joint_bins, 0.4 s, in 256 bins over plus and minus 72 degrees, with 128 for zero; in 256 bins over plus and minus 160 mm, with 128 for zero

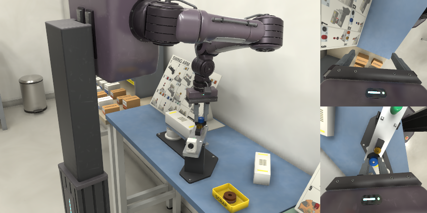R joints 82 24 -108 109 -71 -14 107, 364 -59 182, 0 0 -100, -91 41 0, 25. L joints 99 76 -122 96 -67 0 -147, 418 447 208, -1 0 -100, -97 -24 1, 110. Torso joints 921. Base. Camera -475 -977 772, 53 75 -40, 82 -58 -1

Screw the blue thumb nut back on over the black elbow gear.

127 129 130 128 126 127 204 88 128 128 128 128 128 128 128 255 127 128 128 128
